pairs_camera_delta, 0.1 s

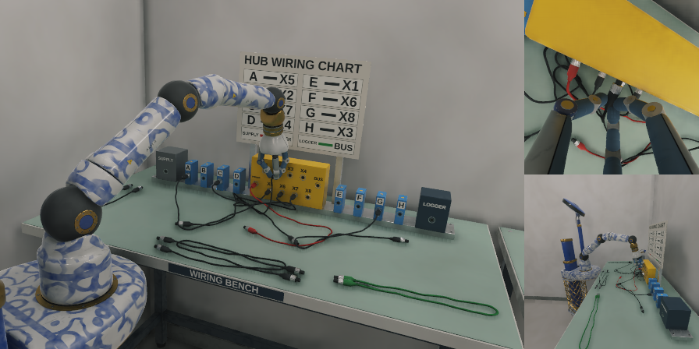R 40 1 1377, 5 85 53, 91 19 -38, 6, tips 0 -15 147, 5 8 144, -6 6 143. Base. Camera 545, 6 -95 -31

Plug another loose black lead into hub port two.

position x=+2 y=-3 z=+5 rotation rx=+0.2 ry=+0.1 rz=-0.1 grip=+11 thumb thumb_x=+0 thumb_y=+25 thumb_z=-16 index index_x=-23 index_y=-18 index_z=-21 middle middle_x=+23 middle_y=-16 middle_z=-20 | base forward=+0 left=+0 turn_left=+0.0
